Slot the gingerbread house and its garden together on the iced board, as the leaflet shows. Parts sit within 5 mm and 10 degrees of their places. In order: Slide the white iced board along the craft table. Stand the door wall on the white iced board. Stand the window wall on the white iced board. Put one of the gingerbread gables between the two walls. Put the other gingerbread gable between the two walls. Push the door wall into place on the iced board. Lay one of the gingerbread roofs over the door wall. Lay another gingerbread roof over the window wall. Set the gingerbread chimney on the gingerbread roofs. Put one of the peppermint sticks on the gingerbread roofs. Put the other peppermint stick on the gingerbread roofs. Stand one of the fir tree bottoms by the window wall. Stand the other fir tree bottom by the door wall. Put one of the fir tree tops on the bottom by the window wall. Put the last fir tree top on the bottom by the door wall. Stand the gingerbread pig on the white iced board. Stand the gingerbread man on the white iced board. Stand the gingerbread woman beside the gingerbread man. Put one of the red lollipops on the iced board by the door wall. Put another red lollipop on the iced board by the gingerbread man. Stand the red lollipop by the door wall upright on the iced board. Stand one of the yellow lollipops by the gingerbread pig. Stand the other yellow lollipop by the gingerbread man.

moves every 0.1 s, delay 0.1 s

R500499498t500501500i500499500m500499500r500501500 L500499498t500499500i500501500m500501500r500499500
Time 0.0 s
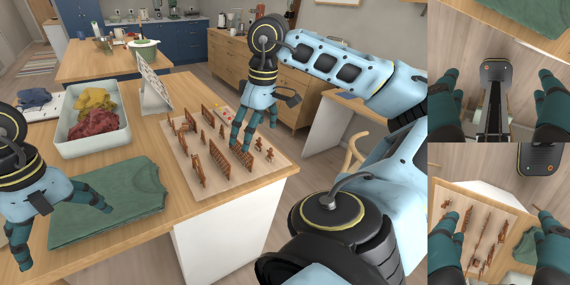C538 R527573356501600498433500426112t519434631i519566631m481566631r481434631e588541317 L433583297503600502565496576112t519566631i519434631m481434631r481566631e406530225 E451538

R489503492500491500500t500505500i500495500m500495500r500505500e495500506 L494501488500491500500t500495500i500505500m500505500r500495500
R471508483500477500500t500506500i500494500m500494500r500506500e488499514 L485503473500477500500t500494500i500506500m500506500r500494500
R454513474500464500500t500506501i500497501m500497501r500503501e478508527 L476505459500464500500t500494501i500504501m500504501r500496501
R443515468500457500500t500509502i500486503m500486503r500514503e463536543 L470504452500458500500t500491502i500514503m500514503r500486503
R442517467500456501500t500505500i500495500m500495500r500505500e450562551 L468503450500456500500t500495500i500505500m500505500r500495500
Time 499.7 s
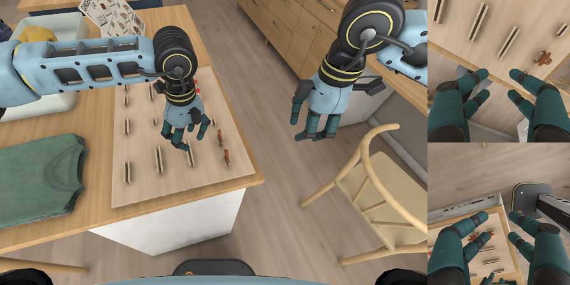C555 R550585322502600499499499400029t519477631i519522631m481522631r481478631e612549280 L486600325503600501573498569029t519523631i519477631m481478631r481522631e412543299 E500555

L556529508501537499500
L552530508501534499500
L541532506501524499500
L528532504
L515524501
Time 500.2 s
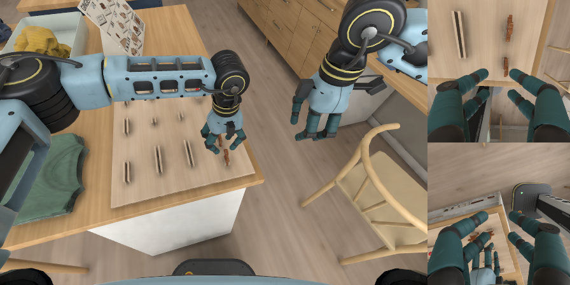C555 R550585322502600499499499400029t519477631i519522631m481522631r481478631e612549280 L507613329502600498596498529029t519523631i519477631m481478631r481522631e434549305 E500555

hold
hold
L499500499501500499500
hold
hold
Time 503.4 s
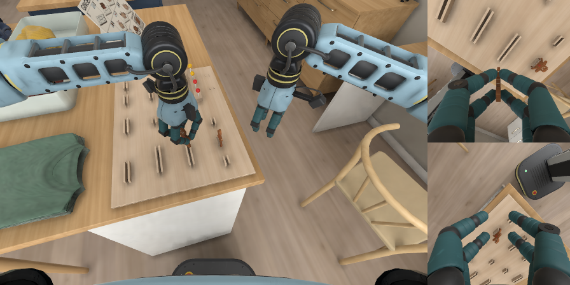C555 R532597335502600497444499417029t519477631i519522631m481522631r481478631e598553293 L479596325504600504557494582000t519508630i519491630m481492631r481508631e409542297 E500555

R448533531502545500500 L437471486498461501500
R450532531501545500500 L438471486498461501500
R453533529501542500500 L443472486499464501500
R463535523502530501500 L460480490499474501500
R474535516 L479489493
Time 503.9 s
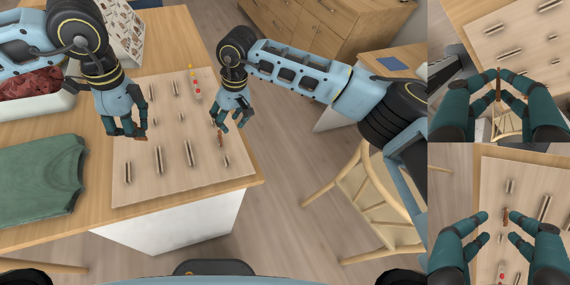C555 R513611347501600496406500467029t519477631i519522631m481522631r481478631e575559303 L454584320502600505506495600000t519507630i519491630m481492631r481508631e390539281 E500555

R486526509502506501500 L494496497
hold
hold
hold
hold
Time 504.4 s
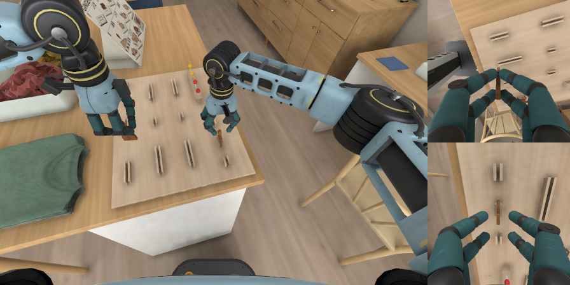C555 R507619350500600497403500476029t519477631i519522631m481522631r481478631e566562303 L450582319501600504498496600000t519507630i519491630m481492631r481508631e387539277 E500555

hold
hold
hold
R502500500 L502499499
hold
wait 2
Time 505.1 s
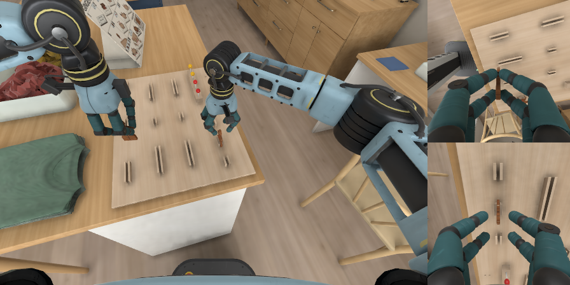C555 R508620351500600498403500476029t519477631i519522631m481522631r481478631e566562304 L451582319501600504498496600000t519507630i519491630m481492631r481508631e387539277 E500555

R502512498t500505500i500495500m500495500r500505500 L501499499t500490496i500518491m500518490r500482490
R503524497501501500500
R503530497t500505500i500494500
R502528497t500505500i500494500m500495500r500505500
R501518497t500505500i500494500m500495500r500505500
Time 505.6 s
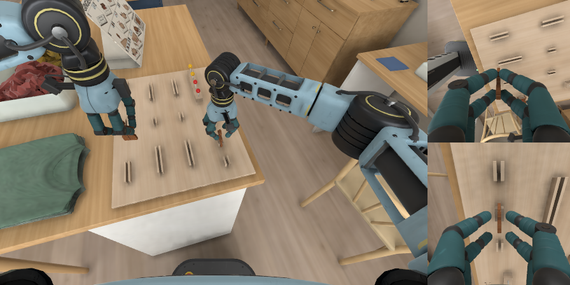C555 R508627350501600498403500477019t519482631i519517631m481518631r481482631e567565303 L451582320501600504498496600000t519508630i519491630m481492631r481508630e387539277 E500555

Rt500505500i500494500m500495500
R501502498t500505500i500494500m500495500r500505500
Rt500505500i500494500m500495500r500505500
Rt500505500i500494500m500495500r500505500
Ri500499500m500495500r500505500
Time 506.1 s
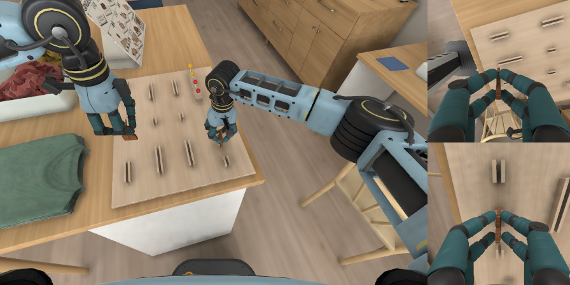C555 R508630350500600498403500477004t519490631i519510632m481511631r481489631e567567303 L451582320501600504498496600000t519508630i519491630m481492631r481508630e387539277 E500555

Rt500500499m500495500r500505500
Rt500504498i500492497m500495498r500505498
Rt500509496i500484493m500488494r500511494
Rt500514494i500478489m500482490r500518490
Ri500479489m500482490r500518490
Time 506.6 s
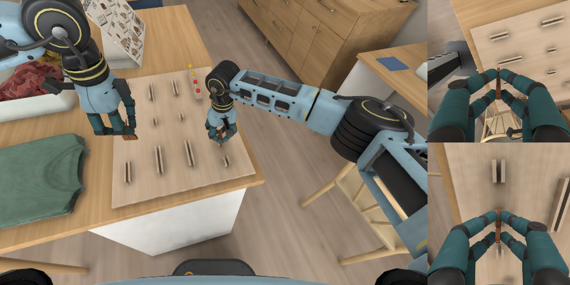C555 R508630350500600498403500477001t519491631i519508632m481509631r481491631e567567302 L451582320501600504498496600000t519508630i519491630m481492631r481508630e387539277 E500555

R501498499t500513494
R501490498
R500480498
R500468498
R503460497500498499500
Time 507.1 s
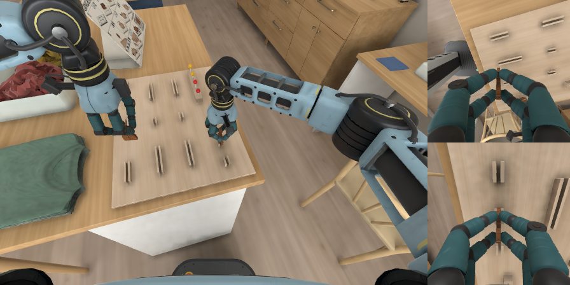C555 R508627350500600498403500477000t519491631i519508632m481508631r481492631e567566303 L451582320501600504498496600000t519508630i519491630m481492631r481508630e387539277 E500555

R512456492500490499500
R524457485500481500500
R536461478500472500500
R544466472499465500500
R547468469499462500500
